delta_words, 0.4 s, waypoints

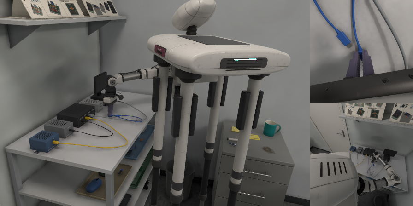R -265 661 1488, -3 100 -3, -27 -3 -96, 7. Base. Camera 686, 2 36 93, 100 -4 0

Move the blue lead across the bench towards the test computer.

R left 1 up 2 near 2 tipnear 9 tipleft 6 close 7 B500500500
